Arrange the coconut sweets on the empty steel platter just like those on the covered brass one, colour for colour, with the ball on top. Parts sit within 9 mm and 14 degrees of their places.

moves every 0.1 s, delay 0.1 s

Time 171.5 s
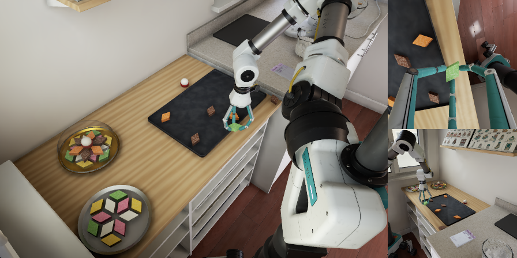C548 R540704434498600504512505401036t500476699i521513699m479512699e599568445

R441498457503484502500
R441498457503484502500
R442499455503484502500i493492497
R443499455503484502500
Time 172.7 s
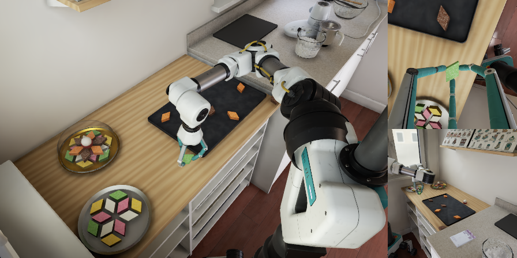C548 R492704391489599510558515420036t500475699i522512699m480512699e552641451

R458497440503484502500e433537460
R458498440503484502500e432518462
R458498439503484502500e431501464
R459499440503484503500e435494463
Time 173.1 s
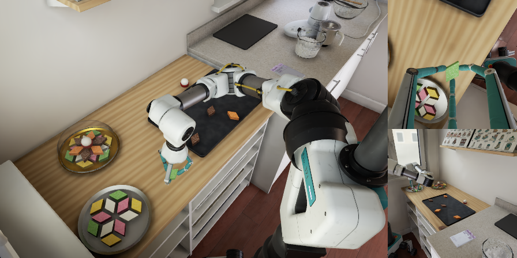C548 R478704373486598511571518432036t500475699i522512699m480512699e529651438

R460499441503484503500e438488463
R461499441503484502500m505494498
R461500441503484502500
R463506443503486502500
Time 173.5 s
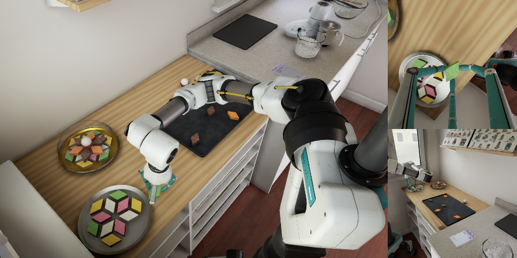C548 R465704355482598512581521445036t500475699i521512699m479512699e510649425

R466512446502489502500
R472518455
R479522465
R486523477
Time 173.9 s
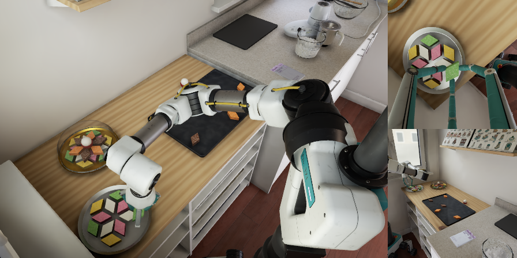C548 R454708340480597512586523455036t500475700i521512699m479512699e500651411

R492523487
R496520494
R498516498
R499511499
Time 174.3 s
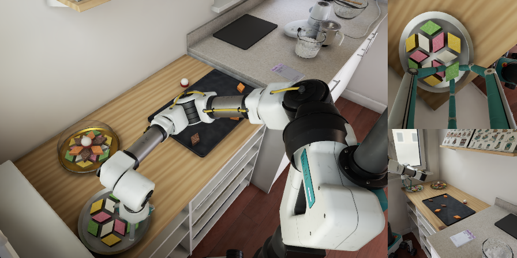C548 R451715335479597512586524456036t500475700i521512699m479512699e500654409

R500508499
Ri494493498
R501502499
hold
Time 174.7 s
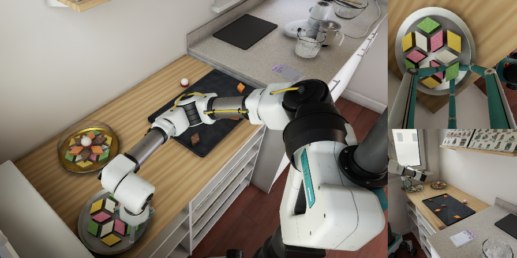C548 R451718335479597511586524455036t500475700i522512699m479512699e500655409

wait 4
R502499499
hold
R502499500
hold
hold
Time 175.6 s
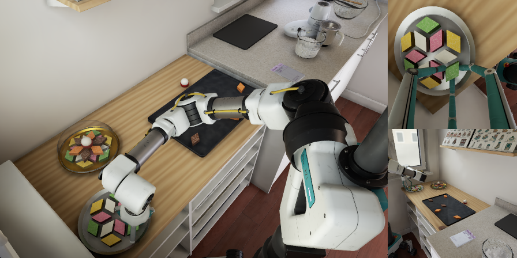C548 R451718336479597511586524455036t500475700i522512699m479512699e501655409

hold
R502498498
R503499498t500506499i496495499m503496499
Rt500502500i499498500m501499500
R502499498t500499500i501500500m499500500
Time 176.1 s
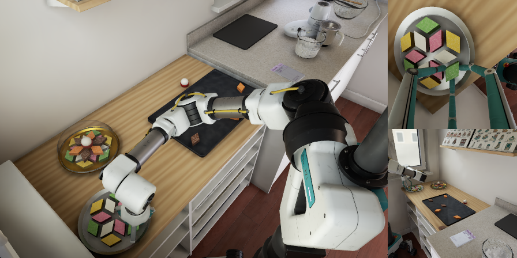C548 R452718335479597511586524456037t500475700i522512700m479512699e501655409

Ri501501500m499501500
Rt500499500i501501500m498501500
Rt500498500i502501500m498501500
Rt500497500i502501500m498501500
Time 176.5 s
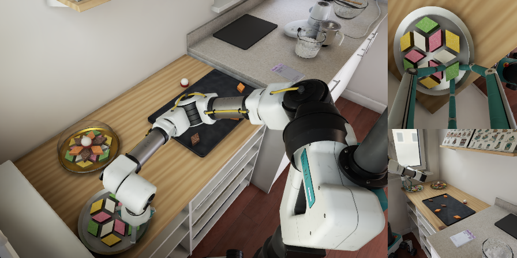C548 R452718335479597511586524455041t500473700i524514700m477513699e501655409

Rm498501500
hold
Rm499501500
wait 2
R501496499i501501500m499500500
R501492499t500498500i502501500m498501500
R502483501t500495500i505503500m495503500
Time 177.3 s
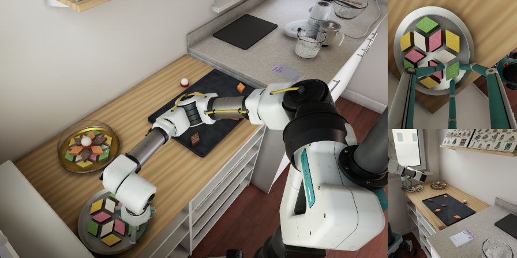C548 R452718335479597511586524456046t500470700i526515700m475515700e500655409

R504476504500502500500i504502500
R509470514499506500500
R516468525499511500500e507478526
R523471538498517500500e514474538
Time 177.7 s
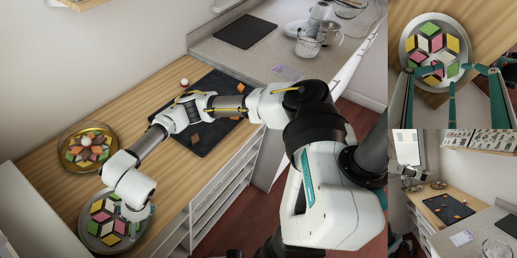C548 R453711338479597511585524453056t500466700i530517700m470517700e501652412

R530476547498521500500
R534484554498525500500
R535490557497526500500
R536495559497527500500
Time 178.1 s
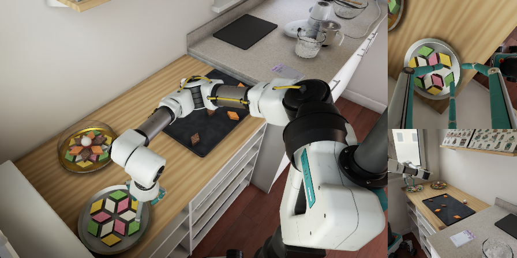C548 R462704352481597513572523435056t500466700i530517700m470517700e509646426

R536498560497527501500
R537499560498527500500
R537500560498527500500
R537499560498527500500
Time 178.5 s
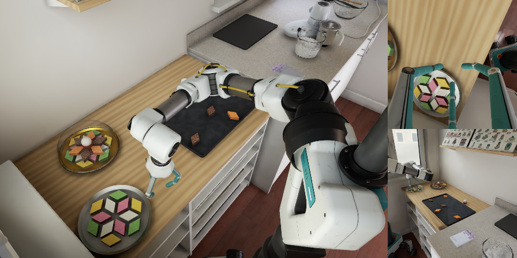C548 R473704371484598515551521416056t500466700i530517700m470517700e526643440

R537498559498527501500e566470540
R537499559498526501500
R537499558497527501500
R536500558497527500500
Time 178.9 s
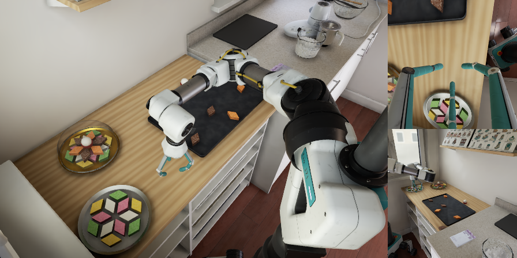C548 R484704390488598516525518405056t500466700i530517700m470517700e546634452

R535499557497527500500
R536499557497526500500
R537498558497526501500
R538498558497527501500
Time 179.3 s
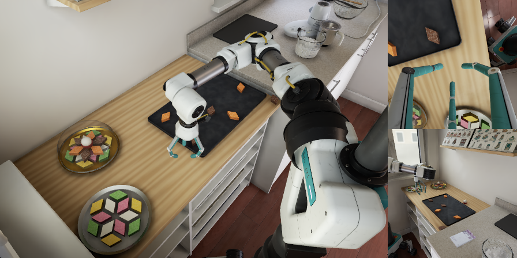C548 R495704407492599515497515401056t500466700i530517700m470517700e567619458

R538498559498527501500
R537498559498527501500
R536497559498527501500
R536497560497527501500
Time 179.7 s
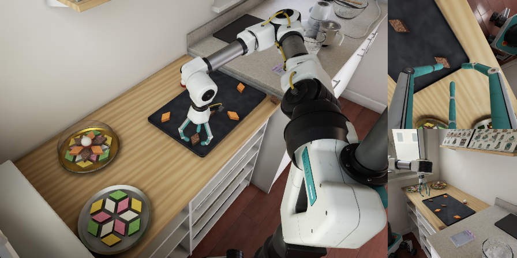C548 R507704426495599514469512406056t500466700i530517700m470517700e584601457

R536497561497527501500
R536498562497527501500
R536498562497527501500
R536499561497527501500
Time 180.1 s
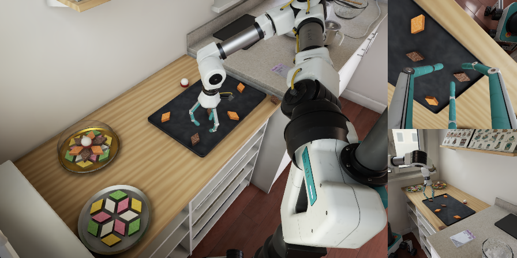C548 R518704444498599512443509418056t500466700i530517700m470517700e596587453

R537500561497527501500e524480487
R537499561498527501500
R536498561498527501500
R537497560498526501500
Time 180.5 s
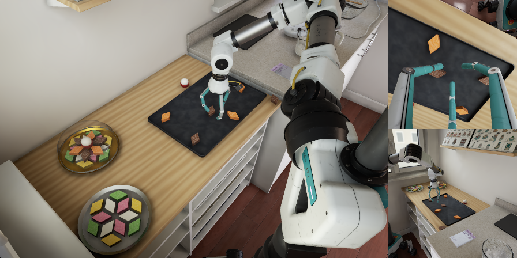C548 R529704463501600509422506438056t500466700i530517700m470517700e602581449

R537498559498526501500
R537498560498526501500
R537499560497527501500e508509500
R537498560497527501500
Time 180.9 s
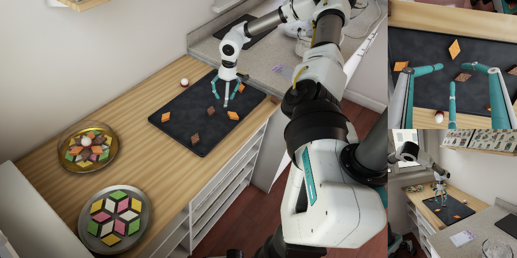C548 R541704481502600505408504462056t500466700i530517700m470517700e606579447

R537498560498527501500
R537498559498527501500
R536499558498526501500
R535504557498521501500
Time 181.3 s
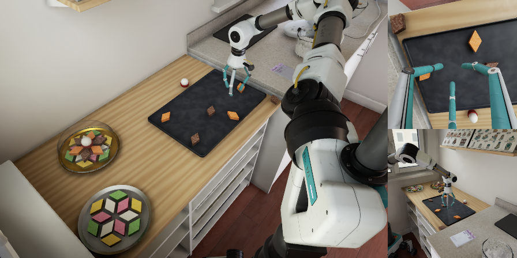C548 R552704500502600501401502490056t500466700i530517700m470517700e606583448

R533510554499515501500e489531512
R527517544500509500500
R520523532
R512526518
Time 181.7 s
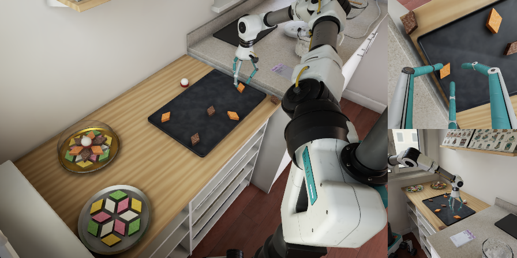C548 R562708516501600499400501506056t500466700i530517700m470517700e604591451

R506526508
R502522502
R501517500
R500513499
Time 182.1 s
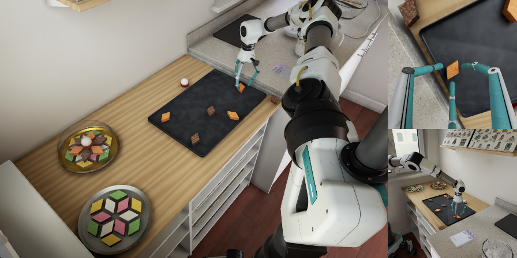C548 R564716520501600499400501507056t500466700i530517700m470517700e601595453

R500509499
hold
hold
hold
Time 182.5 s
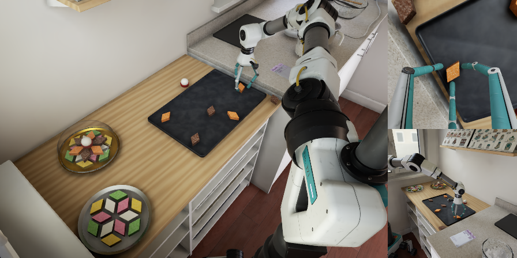C548 R564719520501600499400501507056t500466700i530517700m470517700e600596453

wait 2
R499499498
R499499497
R499498497
R499498497
hold
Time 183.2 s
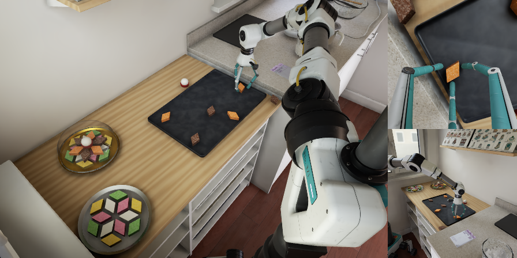C548 R564719520501600500400501507056t500466700i530517700m470517700e600596453

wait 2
Rt500506500i495497500m504497500
hold
Rt500506500i495497500m504497500
Rt500506500i495497500m505498500
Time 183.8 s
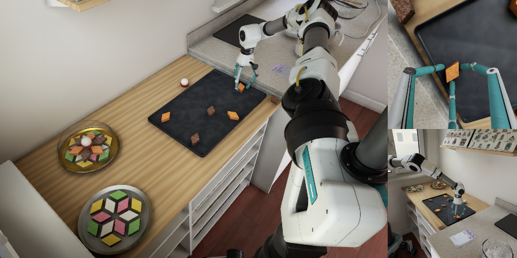C548 R564719520501600500400501507046t500471700i525514700m473515700e600596453

Rt500506500i495497500m505498500
Rt500506500i495497500m504498500
Rt500503499i497499499m502498499
Rt500507497i492495497m507495497
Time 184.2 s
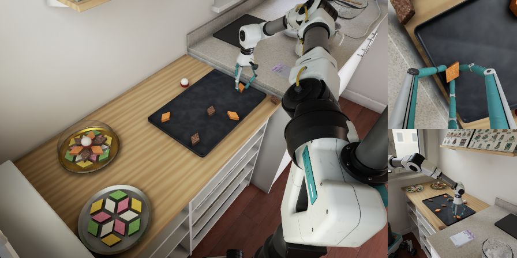C548 R564719520501600499400501507038t500476700i522513700m477514700e600596453

Rt500508497i491494497m510494497
Rm509494498
hold
hold
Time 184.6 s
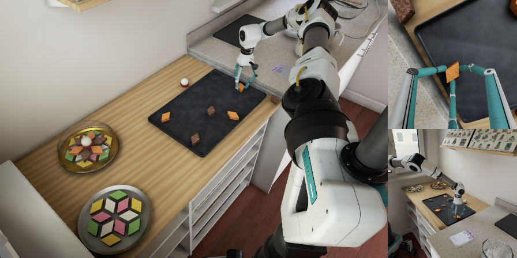C548 R564719520501600500400501507036t500477699i521512699m478514699e600596453

R500495499
R500491499
R499483498
R498476495500499500500
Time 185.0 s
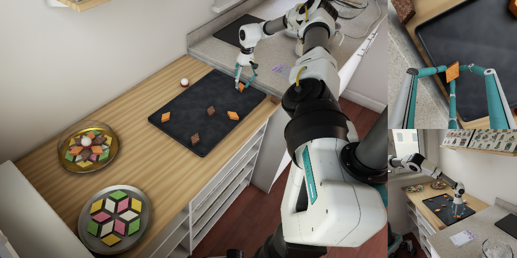C548 R564717520501600499400501507036t500477699i521512699m478514699e600595453

R491468487500495500500
R483464476500491501500e512485493
R473467463500487501500
R465472453500484501500m508493497
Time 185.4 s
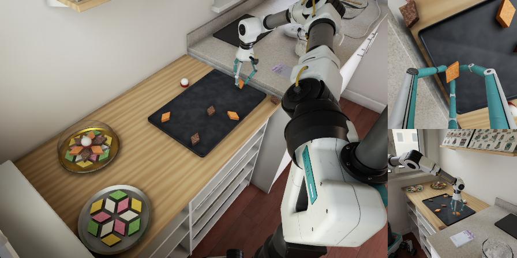C548 R559708515501600500400501500036t500477699i520512699m478514699e604589451

R459482446499481500500
R456490443499480500500e499494499
R455496442499479500500
R455498441499479501500
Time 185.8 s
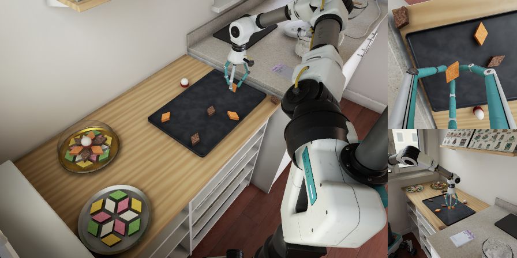C548 R547704498501600500402501480036t500477699i520512699m478514699e605584449

R455498440499479501500
R455498439499479501500
R455499439499479500500e486510508
R455499440499479500500
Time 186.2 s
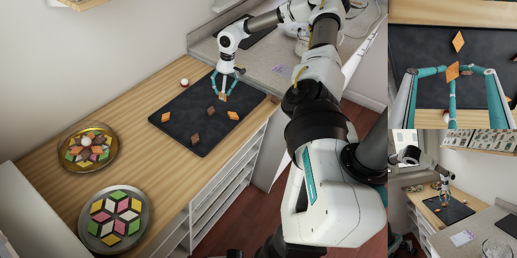C548 R533704480500600499409500458036t500477699i520512699m478514699e603584450

R455499440499479501500
R455499440499479501500i493494498m507492498
R454499439499479501500
R454499438500479501500
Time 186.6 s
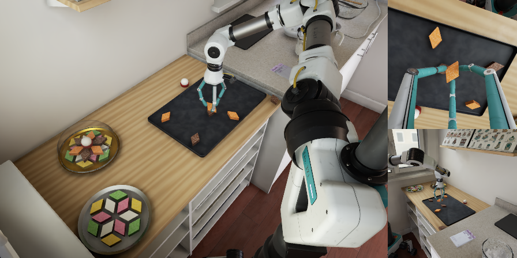C548 R519704462500600499421499439036t500476699i520512699m477513699e597589453

R454500438500479501500
R455500438500479501500
R456498439499479501500
R457497440499479501500
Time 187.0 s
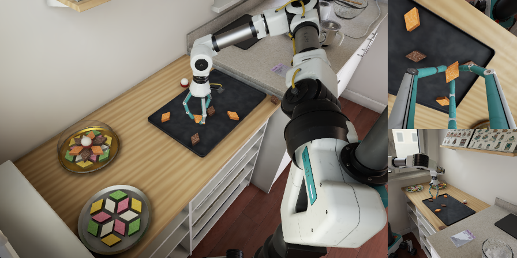C548 R504704444499600498436498423036t500476699i520512699m477513699e587599457

R457497441500479501500
R457498442500479501500
R456498442500480500500
R455498441500480500500t500507499i494494498
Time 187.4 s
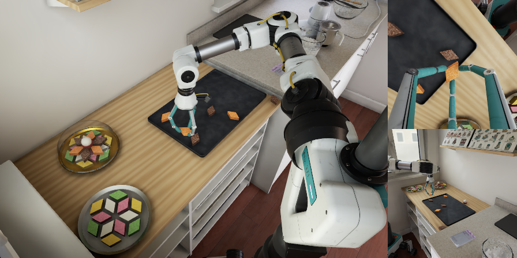C548 R491704427499600498455497411036t500476699i520512699m477513699e573614458

R455498440500479501500e441544491
R455498439500479501500
R456497439500479501500
R457497439500479501500
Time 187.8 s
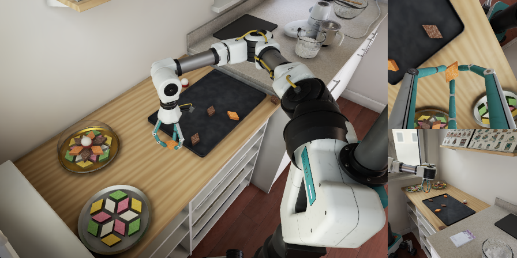C548 R477704409499600497476497403036t500476700i520511699m478512699e554627455

R456498439500479501500
R455499439500479501500
R456499439500479501500
R456499440500479501500
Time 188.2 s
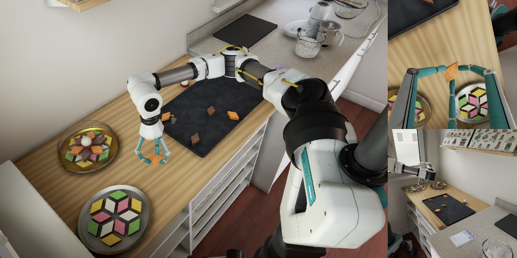C548 R462704390500600497498497400036t500475700i520511699m478512699e533637446

R456498440500479502500
R455497440500479502500t500508498i495494498
R455496439500479501500
R456496439500479501500
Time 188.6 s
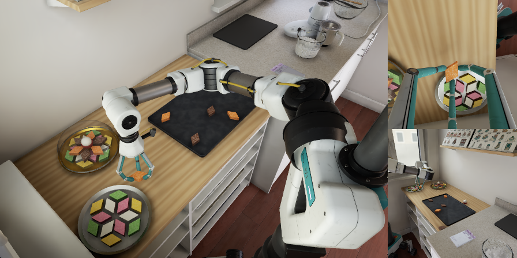C548 R448704373500600496520496402036t500475700i520510699m478512699e515641433

R455496439500479501500
R455497439500480502500
R457500441500482502500
R460505444500485502500
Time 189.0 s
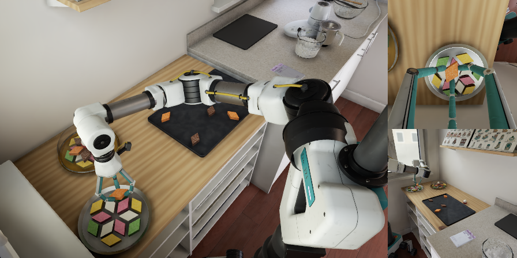C548 R434703354500600496541496409036t500475700i520510699m478512699e499641417

R467511453500490501500i495496498m506493498
R474515462
R483518474
R490519484
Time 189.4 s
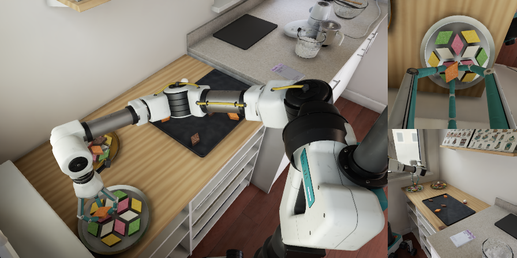C548 R424708341500600496549496413036t500475700i520510699m478512699e491642403

R495519492
R498517497
R500513498
R500509499
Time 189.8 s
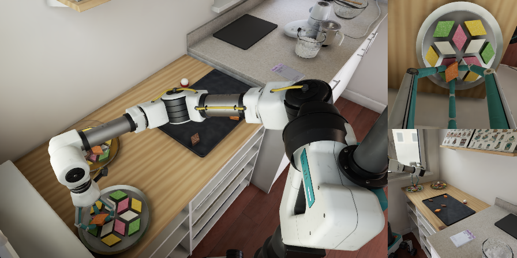C548 R423713340500600496549497413036t500475700i520510699m478512699e490644401

R501505499
hold
hold
hold
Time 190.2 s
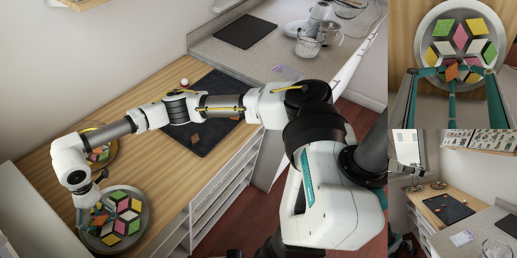C548 R423715340500600496549497413036t500475700i520510699m478512699e491645401

hold
hold
R501499500
R502500500
Ri496496499
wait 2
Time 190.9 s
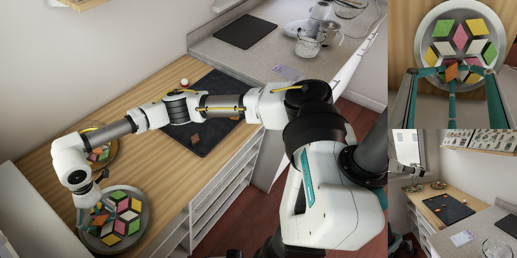C548 R423715340500600496549497413036t500476700i520511699m478512699e491645401

R502499499
R503499498t500506498i497497499m505494498
Rt500502500i499499500m502498500
Rt500499500i501500500m499500500
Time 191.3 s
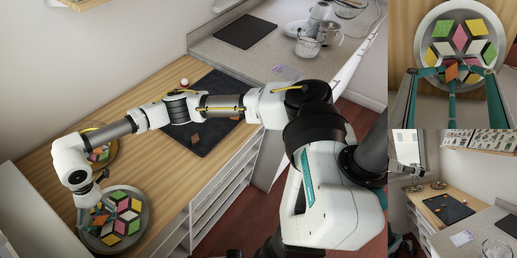C548 R424715340500600496549497413037t500475700i520511699m477513699e491645401

Rt500499500i501501500m499501500
Rt500498500i502501500m498501500
Rt500498500i503502500m498501500
Rt500497500i503502500m497501500
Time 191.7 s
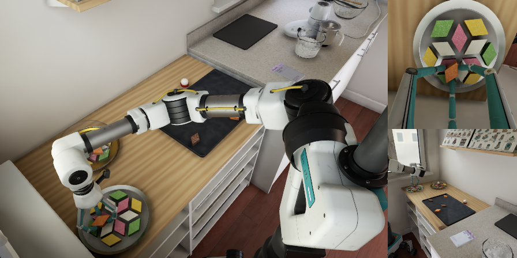C548 R424715340500600496549497413042t500473700i523512699m475514700e491645401

Rt500497500i503502500m499501500
Ri502502500
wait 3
R501497499
R502493499t500499500i501501500m499501500
R503485501
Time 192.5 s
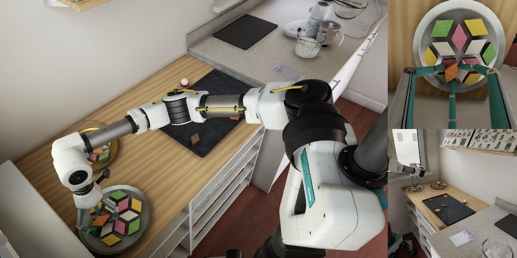C548 R424715340500600496549497413047t500470700i526515699m474515700e491645401

R505476504500501500500i501501500
R514471511500504500500
R524469520500509500500
R536473531500513499500
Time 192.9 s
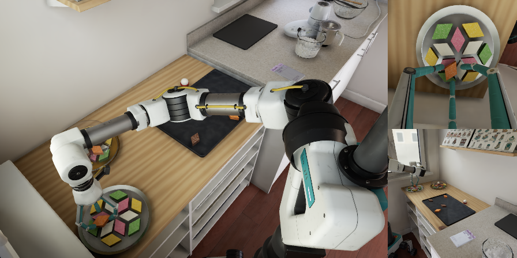C548 R426708342499600496547497412050t500469700i527515699m473516700e492642406

R544477539500517499500
R551484544500518499500
R554490546501519499500
R557496547501519498500
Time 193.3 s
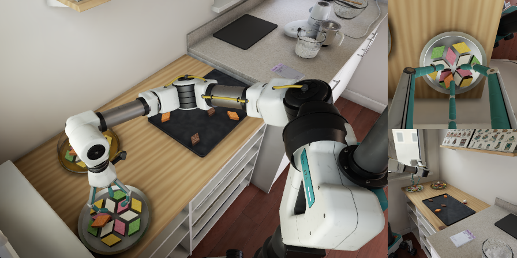C548 R439702353499600496531496405050t500469700i527516699m473516700e503642421

R557498546501520498500
R557499546500520498500
R557499546500520499500
R557499547500520499500
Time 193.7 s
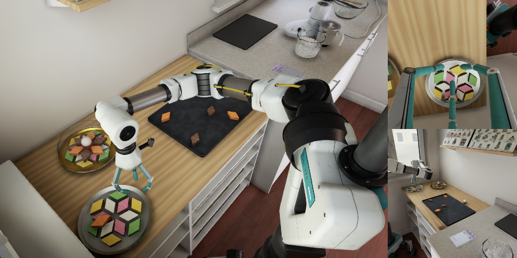C548 R456702368499600496511497401050t500469700i527516699m473516700e519642436

R556499547501520499500e563481542
R555500548501520498500
R555500549501520498500
R555500549500519499500
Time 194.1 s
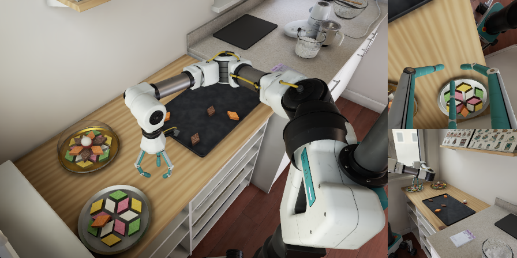C548 R473702383499600497489497401050t500469700i527516699m473516700e539635449

R556498548500519499500
R556498547500519499500
R555498547500520499500
R555498548501520499500
